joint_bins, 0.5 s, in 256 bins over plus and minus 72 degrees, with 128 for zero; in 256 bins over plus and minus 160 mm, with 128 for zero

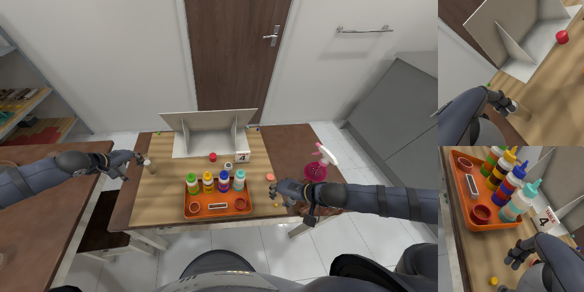R joints 61 81 -110 125 26 -21 37, 343 -268 73, 0 0 -100, 75 66 0, 30, tips 15 24 124, 23 70 125, 6 69 125, -10 40 65, -22 39 59. L joints 62 75 -86 115 55 -39 30, 481 301 153, 0 0 -100, -92 39 0, 60, tips 15 -10 125, 23 -84 125, 6 -84 125, -10 -41 66, -21 -39 59. Torso joints 745. Base. Camera 127 -7 702, 63 -6 -77, -9 -100 0

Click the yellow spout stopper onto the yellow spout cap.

112 121 135 117 106 133 146 90 128 123 129 128 131 129 128 131 129 128 128 128 128 128 129 128 128 128 128 128 128 128 159 128 128 128 128 128 128 128 128 128 128 128 128 128 128 128 128 128 128 128
